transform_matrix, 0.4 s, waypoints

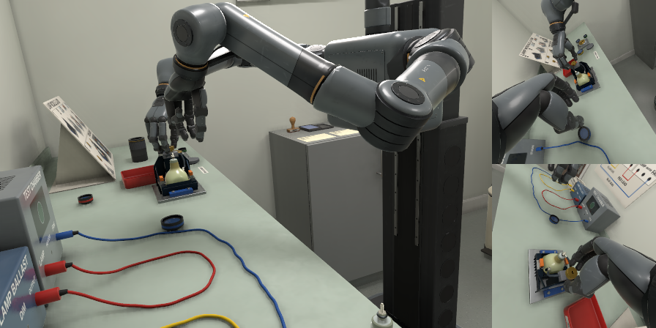R 584 -224 120, -1 -1 -100, 71 71 -1, 33, tips 17 22 123, 26 71 124, 6 71 125, -13 40 66. L 582 37 188, 0 0 -100, -17 99 0, 30, tips 17 -24 123, 26 -70 125, 6 -71 125, -13 -40 67. Base. Camera 794 788 322, -38 -89 -26, -90 42 -10
right matrix: -0.708 0.706 -0.006 0.584 0.706 0.708 -0.009 -0.224 -0.002 -0.010 -1.000 0.120; gripper: 0.033; thumb: 0.017 0.022 0.123; index: 0.026 0.071 0.124; middle: 0.006 0.071 0.125; ring: -0.013 0.040 0.066
left matrix: -0.986 -0.169 -0.001 0.582 -0.169 0.986 0.004 0.037 0.000 0.004 -1.000 0.188; gripper: 0.030; thumb: 0.017 -0.024 0.123; index: 0.026 -0.070 0.125; middle: 0.006 -0.071 0.125; ring: -0.013 -0.040 0.067
base: 0.000 0.000 0.000

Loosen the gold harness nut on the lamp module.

right matrix: -0.066 0.998 -0.006 0.584 0.998 0.066 0.001 -0.223 0.001 -0.006 -1.000 0.120; gripper: 0.032; index: 0.025 0.070 0.124; ring: -0.013 0.041 0.066
left matrix: -0.986 -0.168 0.000 0.582 -0.168 0.986 0.004 0.037 -0.001 0.004 -1.000 0.188; gripper: 0.031; thumb: 0.017 -0.022 0.124
